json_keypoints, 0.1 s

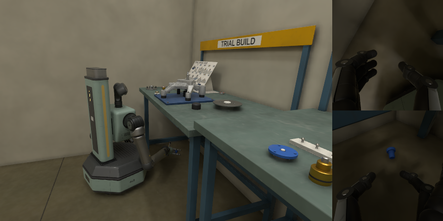R 603 -66 90, 74 43 -52, 52 -85 2, 49, tips 0 -34 145, 23 102 129, 0 33 146, -23 102 129. L 307 300 136, 21 3 -98, 15 -99 1, 44, tips 0 32 145, 23 -30 146, 0 -30 146, -23 -30 146. Base. Camera -641 -1437 1088, 62 73 -28, 76 -65 1
{"right": {"points": [514.6, -118.3, 152.2, 585.0, -36.6, 89.2, 621.0, -95.7, 90.7], "thumb": [0.0, -34.2, 145.1], "index": [23.0, 102.5, 128.9], "middle": [0.0, 32.7, 146.3], "ring": [-23.0, 102.3, 129.4]}, "left": {"points": [281.7, 297.2, 253.1, 312.0, 268.7, 136.0, 302.2, 332.2, 135.7], "thumb": [0.0, 31.7, 144.9], "index": [23.0, -30.2, 146.5], "middle": [0.0, -30.2, 146.5], "ring": [-23.0, -30.1, 146.5]}, "base": [0.0, 0.0, 0.000]}

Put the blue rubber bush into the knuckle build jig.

{"right": {"points": [541.5, -107.8, 133.7, 614.7, -28.8, 71.8, 648.6, -83.0, 75.9], "thumb": [0.0, -31.8, 144.6], "index": [23.0, 102.5, 129.8], "middle": [0.0, 28.9, 145.8], "ring": [-23.0, 102.3, 128.5]}, "left": {"points": [281.6, 297.2, 253.0, 312.0, 268.8, 136.0, 302.2, 332.2, 135.6], "thumb": [0.0, 31.6, 144.9], "index": [23.0, -30.4, 146.6], "middle": [0.0, -30.4, 146.6], "ring": [-23.0, -30.4, 146.6]}, "base": [-0.1, 0.0, 0.000]}
